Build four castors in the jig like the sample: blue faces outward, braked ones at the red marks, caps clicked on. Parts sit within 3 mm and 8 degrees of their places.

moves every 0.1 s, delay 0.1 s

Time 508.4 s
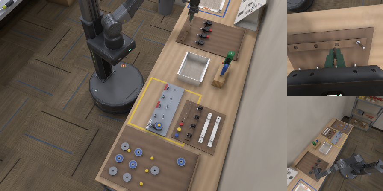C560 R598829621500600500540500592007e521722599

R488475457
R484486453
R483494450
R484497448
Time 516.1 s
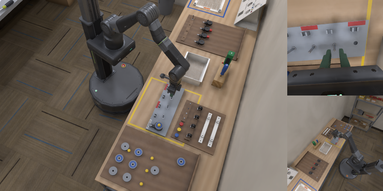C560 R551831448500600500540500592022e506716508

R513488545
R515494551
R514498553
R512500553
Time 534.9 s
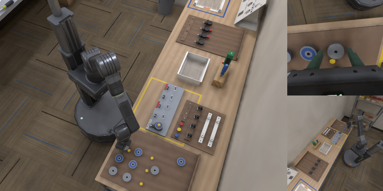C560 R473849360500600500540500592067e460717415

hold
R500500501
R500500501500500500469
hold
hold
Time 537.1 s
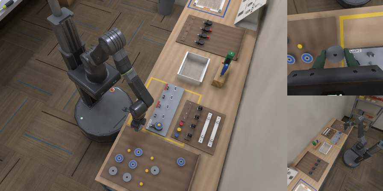C560 R498830390500600500540501592049e468701444

R533498546
R535498546
R536498545
R536499544
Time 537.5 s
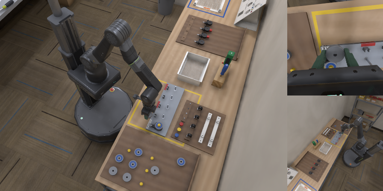C560 R513830411500600499540501592049e474700455

R536499543
R536499542
R535499542
R533500542
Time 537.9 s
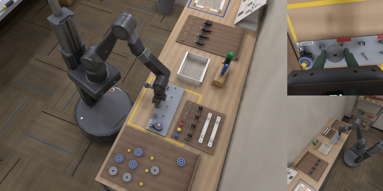C560 R529829429500600499540501592049e480701466

R532501542
R533502541
R534503541
R534505540
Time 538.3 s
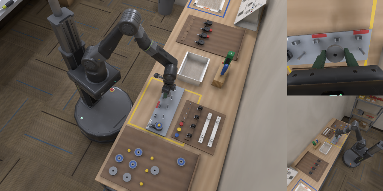C560 R544830448500600499540501592049e488705476

R531506535
R525508528
R514510517
R504510506
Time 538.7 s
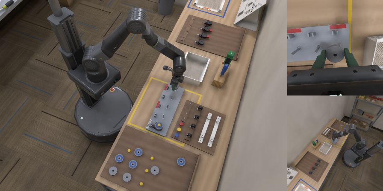C560 R557834462500600500540501592049e495710482

hold
R498501500
R499499500
hold
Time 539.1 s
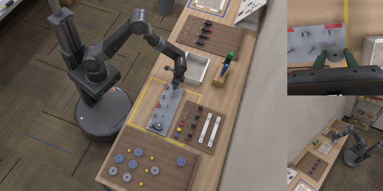C560 R557836463500600500540500592049e495711482

hold
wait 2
R498499499
hold
hold
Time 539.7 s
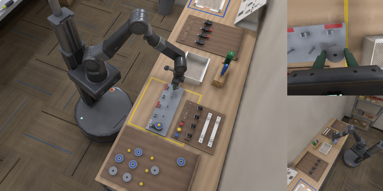C560 R557836463500600500540500592049e495711482

hold
R499499501
R499500501
R499501501
R498501501
R498502500
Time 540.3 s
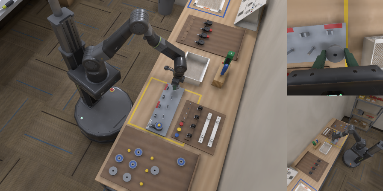C560 R557837463500600500540500592049e496711482

R499502500
R499502500
R499502500
hold
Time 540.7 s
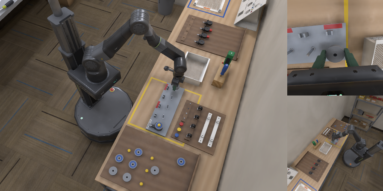C560 R557838463500600500540500592049e496712482

hold
hold
R498505500
R498511500
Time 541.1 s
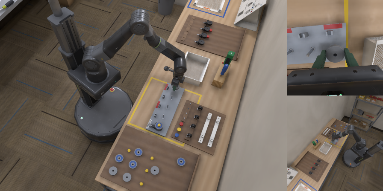C560 R557839463500600500540500592049e497712482

R499518501
R499521501
R498518500
R498510500
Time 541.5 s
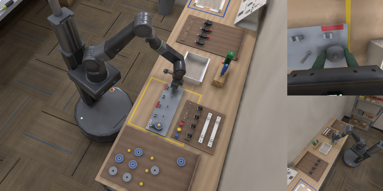C560 R557848463500600500540500592049e501717482

R498505500
R497502501500500500514
R497502501500500500512
hold
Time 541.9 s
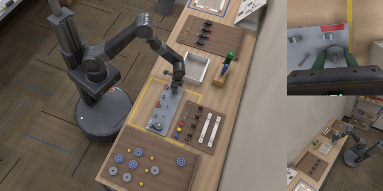C560 R557849463500600500540500592062e502718482

hold
hold
R499502500
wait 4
R499495500
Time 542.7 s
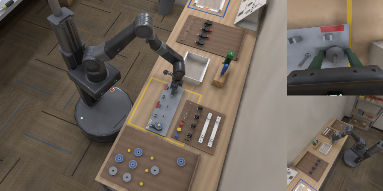C560 R557849463500600500540500592062e502718482

R500486500
R500472500
R499465497500500500506
R495468484
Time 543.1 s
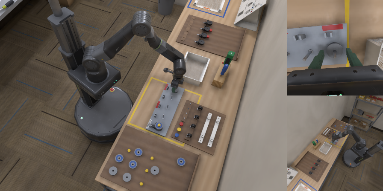C560 R557839463500600500540500592061e497712482

R490477469
R486487457
R483494452
R482498449
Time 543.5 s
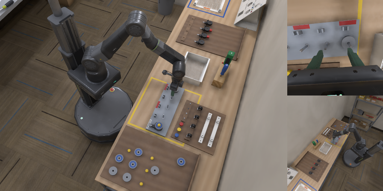C560 R552832446500600500540500592067e492708473

R483499448
R484500447
R485499448
R485499448
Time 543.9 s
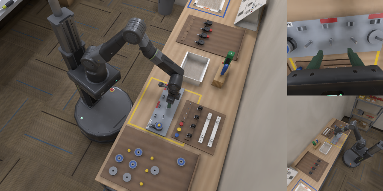C560 R546832423500600500540500592067e490710460

R485499447
R485500448
R485501448
R485501448
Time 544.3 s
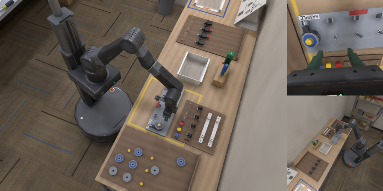C560 R539833400500600500540500592067e488713447

R486499448
R485499448
R484498448
R484497449
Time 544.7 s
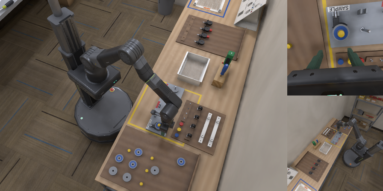C560 R533832376500600500540500592067e485719434

R483496450
R483497451
R484498451
R485500450
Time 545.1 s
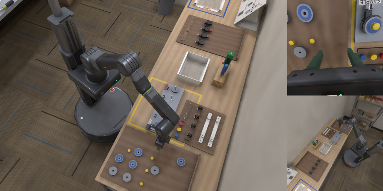C560 R526831354500600500540500592067e482727422

R485502449
R485507448
R486512450
R488522460
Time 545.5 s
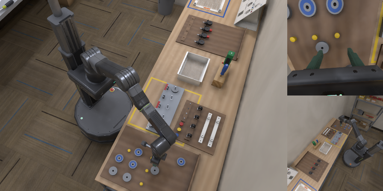C560 R520835331500600500540500592067e481743408

R491529473
R496525488
R499515498
R501505502
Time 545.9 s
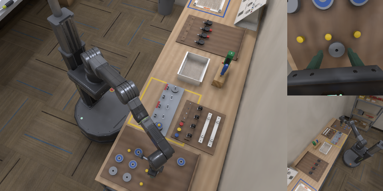C560 R518845323500600500540500592067e481755402

hold
hold
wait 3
R500499502
hold
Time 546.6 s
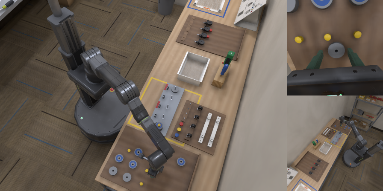C560 R518845323500600500540500592067e481755403

R500499502
hold
hold
R501504502
R502510502
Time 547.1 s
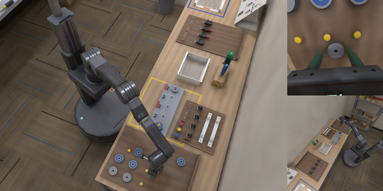C560 R519846324500600500540500592067e481755403

R501511502
R500508502
hold
hold
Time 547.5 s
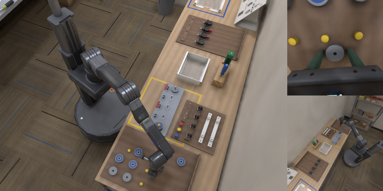C560 R519850324500600500540500592067e482757402

R500499501500500500469
hold
hold
hold
